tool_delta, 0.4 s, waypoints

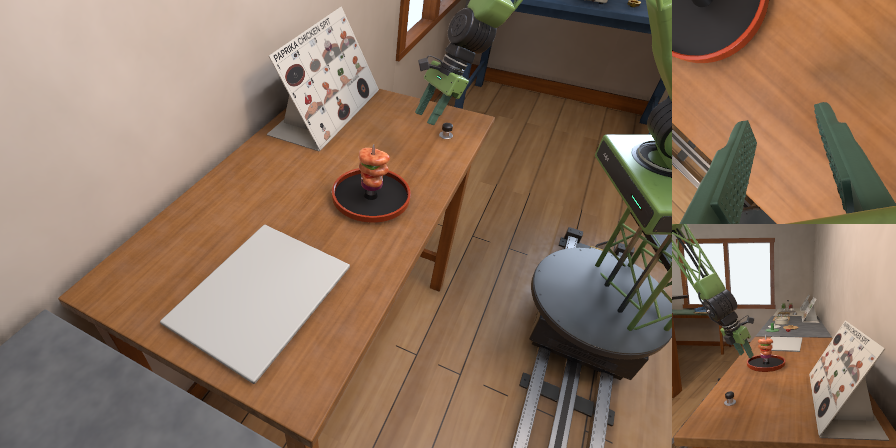R 237 682 1132, -40 89 -20, -44 0 90, 48. Base. Camera 815, 0 69 72, 100 1 0

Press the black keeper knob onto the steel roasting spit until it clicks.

R351565500487499525500 B500500500
